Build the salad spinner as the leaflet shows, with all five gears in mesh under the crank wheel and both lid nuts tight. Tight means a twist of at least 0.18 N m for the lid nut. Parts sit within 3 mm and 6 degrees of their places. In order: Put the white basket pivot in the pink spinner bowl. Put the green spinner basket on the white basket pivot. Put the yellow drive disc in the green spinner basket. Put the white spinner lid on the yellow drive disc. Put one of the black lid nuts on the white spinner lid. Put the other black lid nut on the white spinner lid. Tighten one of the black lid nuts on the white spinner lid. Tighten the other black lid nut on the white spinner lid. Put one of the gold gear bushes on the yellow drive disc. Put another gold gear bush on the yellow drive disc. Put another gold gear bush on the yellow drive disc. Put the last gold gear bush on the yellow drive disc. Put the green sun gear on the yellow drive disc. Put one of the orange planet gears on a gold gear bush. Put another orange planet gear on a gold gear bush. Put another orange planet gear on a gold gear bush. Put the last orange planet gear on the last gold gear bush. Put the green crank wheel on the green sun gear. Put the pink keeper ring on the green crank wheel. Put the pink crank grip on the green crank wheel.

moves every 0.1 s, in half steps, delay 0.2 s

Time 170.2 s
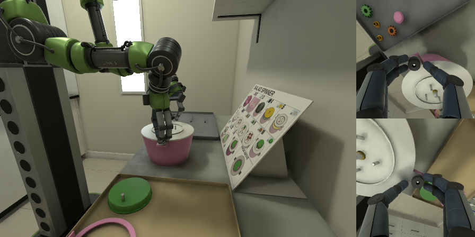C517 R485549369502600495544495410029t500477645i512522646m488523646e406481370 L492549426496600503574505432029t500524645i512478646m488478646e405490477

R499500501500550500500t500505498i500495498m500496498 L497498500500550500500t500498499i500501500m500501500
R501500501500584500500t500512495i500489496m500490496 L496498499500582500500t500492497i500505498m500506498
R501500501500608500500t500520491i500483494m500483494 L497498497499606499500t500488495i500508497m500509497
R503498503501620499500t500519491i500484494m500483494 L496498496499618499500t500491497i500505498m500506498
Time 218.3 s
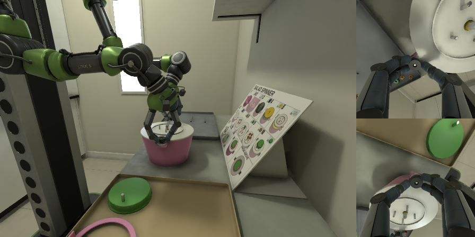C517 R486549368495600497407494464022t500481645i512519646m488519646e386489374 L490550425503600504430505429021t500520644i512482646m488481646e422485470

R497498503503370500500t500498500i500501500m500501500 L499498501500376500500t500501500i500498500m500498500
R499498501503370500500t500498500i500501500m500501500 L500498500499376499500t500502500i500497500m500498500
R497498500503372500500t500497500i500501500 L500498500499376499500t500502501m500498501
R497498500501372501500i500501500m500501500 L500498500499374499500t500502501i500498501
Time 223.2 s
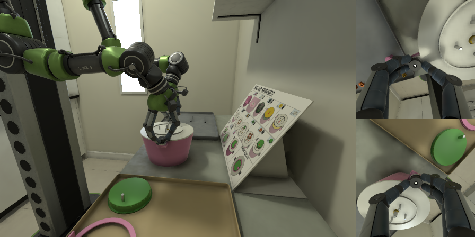C517 R486550368495600496419494442023t500479645i512519646m488519646e387488373 L490550425502600505449505414023t500521645i512482646m488480646e420486471

R499498501501370501500t500499500i500502500m500502500 L500500500500374500500t500502500
R499498501501370501500i500502500m500502500 L501500501499374499500
R497498500501372501500t500498500 L501500501500376497500
R496496502501378501500t500498501i500501500m500501500 L501500501500382497500
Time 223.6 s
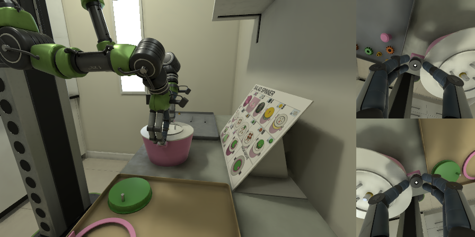C517 R485550368499600493480493402026t500478645i512521646m488521646e396486371 L490550425497600506518506402026t500523644i512480646m488478647e411489475

R496496502503412503500i500501500 L500498500500416497500
L500498500500454497500
R499498501m500501500 L499498499i500499500
Lt500500501i500498500m500499500
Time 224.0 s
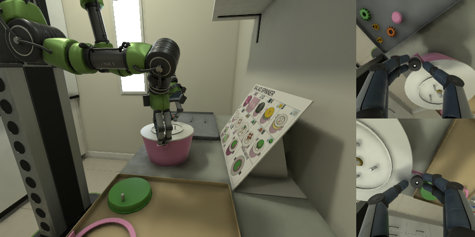C517 R485550368503600495541494409029t500476645i512522646m488522646e405482370 L491550425495600503571506429027t500523644i512480646m488478647e405490477

hold
Lt500500501i500498500
Rt500505500i500496500m500496500 Lt500496500i500505500m500505500
R499498501499502499500 L499500501500502500500t500495500i500505500
R499498501499506499500t500505500i500496500m500496500 L499500501500506500500t500495500
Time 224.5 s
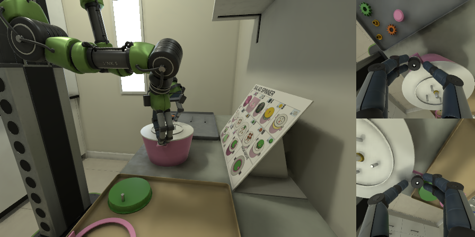C517 R485550368502600495544495410030t500476645i512523646m488523646e407481370 L491550425496600503574505433029t500524645i512478646m488478647e404490477

R499500501500512500500t500504500i500495500m500496500 L499498501500512500500t500499500i500500499m500501500
R499500501500534500500t500502499i500498499m500499499 L497498500500534500500t500495498i500503498m500504498
R499500501500568500500t500509497i500493498m500493498 L499498499500566500500t500490496i500508497m500509497
R499500501500598500500t500514494i500489496m500489496 L499500499500596500500t500492497i500506499m500507498
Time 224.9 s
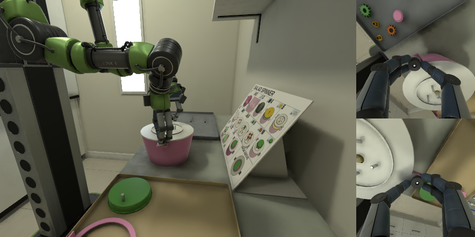C517 R485550368502600495542494409021t500481645i512520647m488520646e407481370 L491550425496600504572505430020t500519645i512482646m488481647e404490477

R501498501501616499500t500516493i500487496m500487496 L497498497499614499500t500491497i500507499m500507498
R501498501500624497500t500516492i500487495m500487495 L496498499497620500500t500489496i500508498m500509497
R501498501500626497500t500517492i500486495m500486495 L496498499497624500500t500487495i500509497m500511496
R500498500500628497500t500516493m500487495 L496498499497624500500t500486494i500510496m500512496
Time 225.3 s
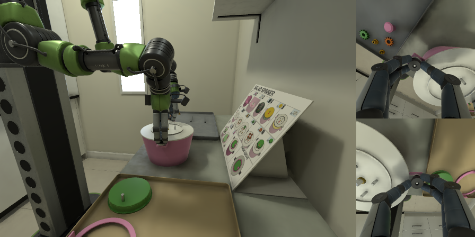C517 R486550368499600494496494400016t500484644i512517646m488517646e400484370 L491550425498600506534506406017t500517644i512484646m488483646e408489476

R501496499500628497500 L496498499499624501500t500484493i500511496m500513495
R501496499501628496500t500516493 L494498500499624501500t500486494i500509496m500511496
R501496499501628496500 L494498500499624501500t500490496i500507497m500509497
R501496499500606494500 L494498500499602501500
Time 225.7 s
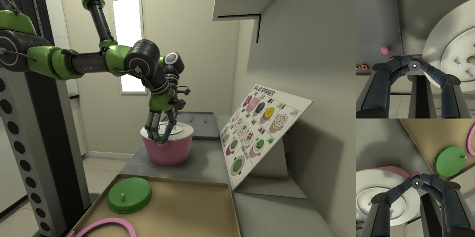C517 R486550368495600495431493428016t500485644i512517646m488517646e391487372 L490550425502600505464505407015t500517644i512485645m488483646e416487473

R501496501498566496500 L494498500499564501500t500489496
L497498500i500508497m500510496
Rt500511496i500490497m500491497
Rt500512496i500489497m500489497
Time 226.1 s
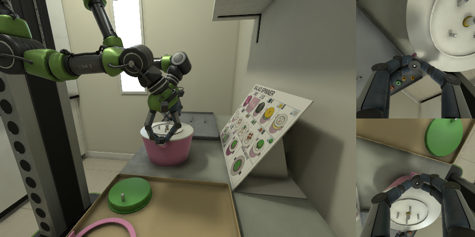C517 R486550368494600499402494481016t500485644i512517646m488517646e386489374 L490550425504600503418505443016t500517644i512485645m488483646e423484469

Rt500514495i500487496m500488496
Rt500512496i500490497m500490497 Lt500491497i500506498m500508497
R497498503500496500500t500504499i500497499m500497499 L497498500500496500500t500497499i500502499m500503499
R496498502500488500500t500499500i500501500m500501500 L497498503500486500500t500501500i500499500m500499500
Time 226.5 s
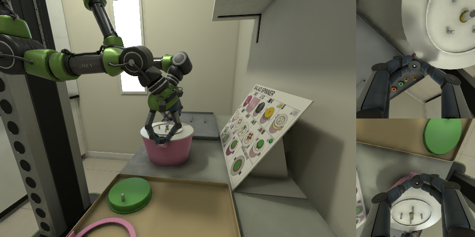C517 R486550368495600498401495486016t500484644i512517646m488517646e385489375 L490550425504600502416505446016t500517644i512485645m488483646e424484469

R494498503500458500500t500498500i500502500m500502500 L497498503500458500500t500502500i500498500m500498500
R494498503500424500500t500497500i500503500m500503500 L499498501500426500500t500503500i500497500m500497500
R494498503501400501500t500497499i500503499m500504499 L499498501500402500500
R496498504501390501500m500502500 L500498500500390500500t500502500
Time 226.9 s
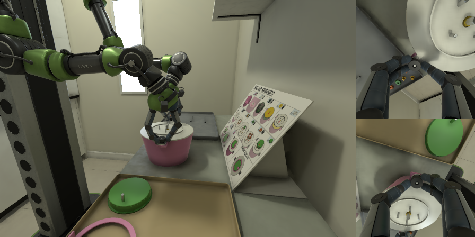C517 R486550368495600498404494473021t500482645i512519647m488519646e386489374 L490550425503600503424505435020t500519644i512483645m488481646e423484469

R497498503503388500500 L500500500500388500500
R499498501501392499500t500499500i500501500 L500500500500392500500i500498500m500499500
R500498503501422499500t500498501m500501501 L500498500499422499500t500502500m500498500
Rt500497501i500501501
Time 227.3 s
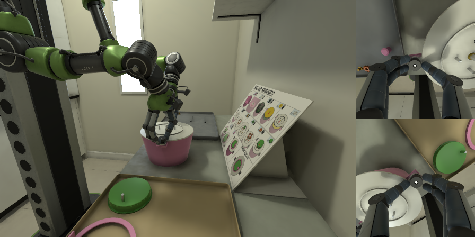C517 R485550368496600495437494422025t500479644i512522646m488521646e390488372 L490550425500600505475505403024t500521644i512481645m488479646e416487473

R499498501 Lt500502501i500498501
Rm500501500
Lt500501501i500498501
hold
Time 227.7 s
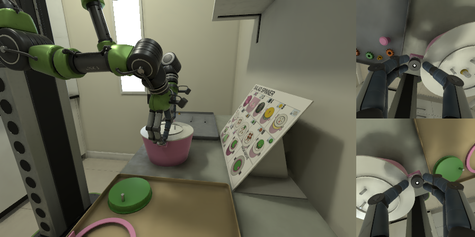C517 R485550369498600495460494409029t500477645i512523647m488522647e394486371 L490550425499600505501505400027t500523645i512479646m488477646e411489475

Rt500504501i500495500m500495500 Lt500496500i500504500m500504500
R499498501500502500500 L497500500500504500500
R499498501500506500500t500504500i500495500m500495500 L497500500500508500500t500496500i500505500
R499500501500512500500t500501500i500499500m500499500 L499500501500512500500t500496500i500505500m500504500
R500500500500534500500t500506497i500495498m500496498 L497500503500532500500m500504500
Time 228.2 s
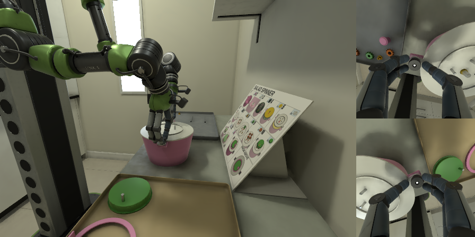C517 R486550368498600495459494409024t500479646i512520647m488520647e394486371 L490550425500600505501505400023t500521645i512480646m488480646e411489475

R500500500500566500500t500513494i500489496m500490496 L496500502500566500500t500501500i500501500m500499500
R500498500500592500500t500520490i500483493m500484493 L496500502500592500500t500492497i500507497m500506498
R500498500500604497500t500520490i500483493m500483493 L496500502500604500500t500483492i500513494m500512495
R501496499500606497500i500483493m500484494 L496500502500606500500t500478489i500517492m500517493
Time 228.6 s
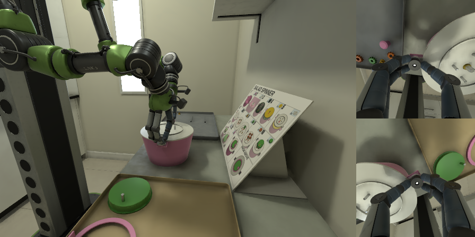C517 R486550368497600495444494417018t500483644i512518646m488518646e393487372 L490550425501600505483505402019t500519645i512483647m488482647e413488474

R501496499500604497500t500519492 L496498502500604500500i500516494
R501496499500586497500 L496498502500586500500t500479491m500516494
R500496500500554497500 L496498502500554503500t500480491
R500496500t500517493i500485494m500486495
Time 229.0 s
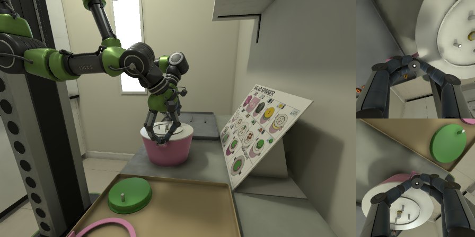C517 R486550368494600498407494463015t500484643i512517646m488516645e387489374 L490550425504600503431505428015t500516643i512485645m488483645e421485471

Rt500516494i500486495m500487496
L499498501500502500500
Rm500487495
hold
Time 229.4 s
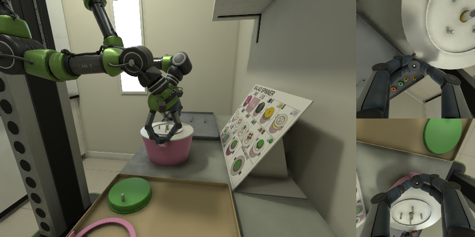C517 R486550368495600499401495486015t500484644i512517646m488516646e385489375 L490550425504600502416504446015t500516643i512485646m488483646e424484469

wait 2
R499498501500496500500t500508497i500493498m500494498 L497498503500496500500t500490496i500508497m500509497
R497498503500486500500t500500499i500499500m500500501 L497496503500486500500t500499500i500501500m500501500
R496498502500458500500t500498500i500501500m500501500 L499498501500458500500t500501500i500499500m500499500
R494498503500426500500t500498500i500503500m500503500 L499498501500426500500t500502500i500497500m500497500
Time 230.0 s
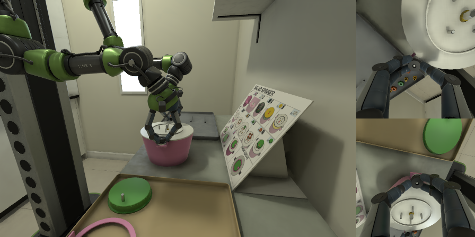C517 R486550368495600499401495485016t500484644i512517646m488516646e385489375 L490550425504600502416505446015t500516644i512485646m488483646e424484469

R496498504500402500500t500497500i500504499m500504499 L499498501500402500500t500502500i500497500m500497500
R496498504500390500500i500503500 L500498500500390500500
R497498503500386500500m500502500 L500498500500388500500
R499498501501392499500t500498500m500502500 L500500500500392500500t500501499
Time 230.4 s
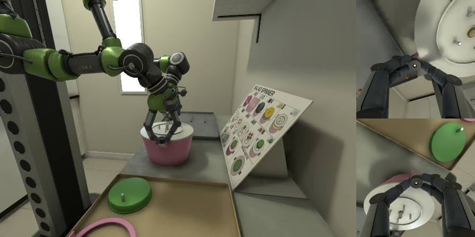C517 R486550368495600497412494453022t500480644i512520646m488519646e387488374 L490550425503600504439505421021t500520644i512482646m488481646e420486471

R501496501503422500500t500498501m500502501 L500498500499422499500
Rt500497501i500501500
R499498501 Lt500500501i500497500m500499500
R497498500500496500500 Lt500502501m500498500
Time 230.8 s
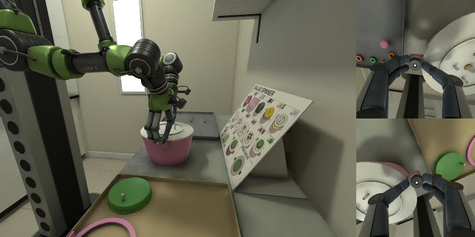C517 R486550368498600494454494412026t500478644i512522646m488522646e394486371 L490550425499600506494506400023t500521644i512481646m488479646e412488474

Lt500502502i500496501
Lt500503501
Rt500504500i500496500m500495500 Lt500498501i500504500m500504500
R499500501500502500500 L497500500500504500500t500496501i500505500m500504501
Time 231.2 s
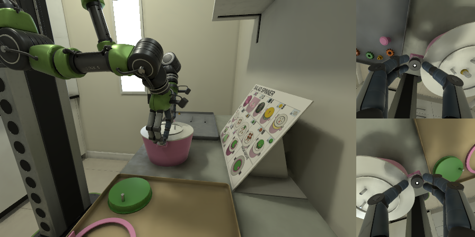C517 R486550368498600495460494409029t500476645i512523646m488523647e395486371 L490550425500600505501505400027t500523645i512478646m488478646e411489475

R499500501500506500500m500495500 L497500500500506500500i500506500
R499500501500512500500t500504500i500496500m500496500 L497500500500512500500t500495500i500505500m500504500
R499498501500534500500t500501500i500501500m500499500 L499502501500532500500t500498499i500502499m500502499
R500498500500566500500t500504498i500496499m500496498 L497502503500566500500t500490496i500508497m500508497
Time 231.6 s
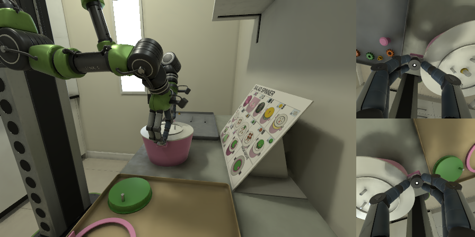C517 R486550368498600495458494409022t500480645i512520646m488519647e395486371 L490550425500600505499505400021t500520646i512482647m488481647e411489475

R500498500499592499500t500513495i500490497m500489496 L496502502500594500500t500482492i500514494m500514495
R500498500500604497500t500521490i500482493m500483493 L496500502500606500500t500479490i500517493m500516494
R501498499500606497500t500521490m500483493 L496500502500606500500t500479490m500516494
R501498499500604497500t500521490i500483493 L497498503500604500500t500479490i500517493m500517493
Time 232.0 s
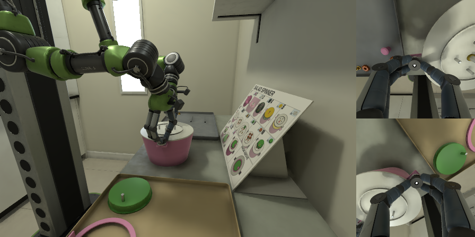C517 R486550368495600496428494431017t500483644i512517646m488516646e391487372 L490550425502600505462505407016t500517644i512484646m488483646e415488473

R501496499500586497500t500520491 L497498503499586501500
R500496500500554497500m500483494 L499498501500554503500
hold
hold
